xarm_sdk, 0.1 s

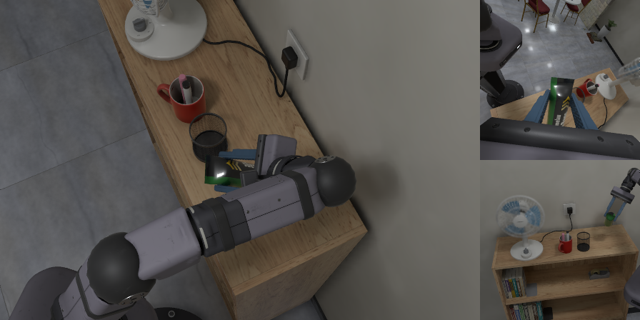R 398 -147 1303, 13 65 -75, 93 18 32, 50. Camera 80 -293 2202, 36 13 -92, 33 -94 0
arm.set_servo_cartesian([398.5, -146.6, 1303.2, 156.6, -35.2, 115.3])
arm.set_gripper_position(331)

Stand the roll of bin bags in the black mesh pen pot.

arm.set_servo_cartesian([422.9, -127.1, 1319.1, 156.1, -43.5, 110.1])
arm.set_gripper_position(264)
